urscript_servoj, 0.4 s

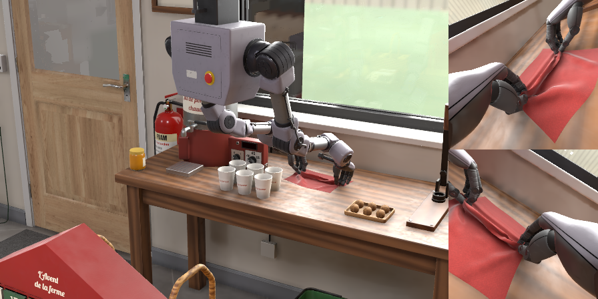R joints 20 -9 59 20 -40 -26, 582 -107 816, 5 21 -98, 94 32 12, 0, tips 16 46 121, 21 58 126, 5 57 126, -11 51 122, -29 51 109. L joints 19 -10 60 25 -45 -36, 565 80 815, 2 -22 -97, -88 46 -13, 0, tips 16 -49 119, 22 -60 125, 5 -58 124, -11 -53 121, -30 -55 109. Torso joints 597. Base. Camera -1612 -1636 1850, 67 67 -32, 70 -71 -1
servoj([0.3424, -0.1567, 1.0269, 0.3463, -0.7042, -0.4600]) # right
rq_move(255) # right
set_thumb([0.016, 0.046, 0.121]) # right
set_index([0.021, 0.058, 0.126]) # right
set_middle([0.005, 0.057, 0.126]) # right
set_ring([-0.011, 0.051, 0.122]) # right
set_little([-0.029, 0.051, 0.109]) # right
servoj([0.3358, -0.1743, 1.0450, 0.4344, -0.7885, -0.6366]) # left
rq_move(255) # left
set_thumb([0.016, -0.049, 0.119]) # left
set_index([0.022, -0.060, 0.125]) # left
set_middle([0.005, -0.058, 0.124]) # left
set_ring([-0.011, -0.053, 0.121]) # left
set_little([-0.030, -0.055, 0.109]) # left
set_torso([0.597])
set_base([0.000, 0.000, 0.0000])

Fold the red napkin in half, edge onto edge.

servoj([0.4112, -0.1423, 1.0900, 0.3649, -0.8568, -0.4124]) # right
set_thumb([0.019, 0.066, 0.111]) # right
set_index([0.019, 0.040, 0.119]) # right
set_middle([0.005, 0.047, 0.122]) # right
set_ring([-0.011, 0.050, 0.122]) # right
set_little([-0.029, 0.052, 0.109]) # right
servoj([0.3955, -0.1772, 1.1109, 0.3904, -0.8913, -0.4995]) # left
set_thumb([0.018, -0.061, 0.114]) # left
set_index([0.021, -0.047, 0.121]) # left
set_middle([0.005, -0.052, 0.122]) # left
set_ring([-0.012, -0.055, 0.122]) # left
